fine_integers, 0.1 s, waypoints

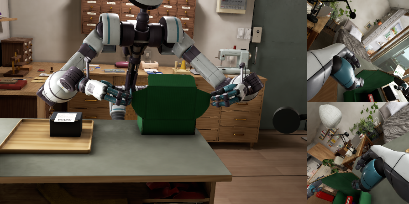R 811 -223 1032, 8 96 -26, 99 -10 -6, 38, tips 21 28 154, 29 87 154, 6 87 154. L 853 144 1031, -13 -96 -26, -99 11 6, 38, tips 21 -29 153, 30 -87 154, 6 -87 154. Base. Camera 2173 -510 1361, -93 27 -24, 27 96 6
81113,-22254,103208,-15061,-12911,-10867,3836,2129,2837,15372,2945,8686,15436,575,8739,15423,85311,14414,103098,13269,-14182,9462,3774,2129,-2895,15313,2990,-8678,15442,618,-8738,15450,0,0,0

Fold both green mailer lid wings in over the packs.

81208,-19335,102469,-15068,-12889,-10898,3835,2134,2796,15372,2942,8692,15433,577,8746,15419,84923,11820,102420,13281,-14178,9471,3743,2146,-2953,15312,2988,-8632,15440,619,-8692,15446,7,-4,-1
